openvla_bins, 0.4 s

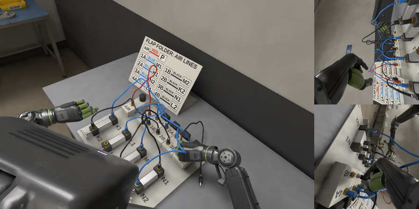R 99 185 849, -24 -15 96, -96 16 -22, 2, tips 16 33 124, 16 57 125, 7 45 63, -10 43 56, -22 42 51. L -271 21 829, 54 -27 80, -82 3 57, 17, tips 15 -24 125, 15 -70 125, 7 -44 74, -10 -40 66, -21 -39 59. Base. Camera 826, 6 -70 -71

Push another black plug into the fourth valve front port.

129 128 128 128 128 128 0 128 128 128 128 128 128 128 128 128 128 128 128 128 128 128 128 128 128 128 128 128 46 128 128 128 128 128 128 128 128 128 128 128 128 128 128 128 128 128 128
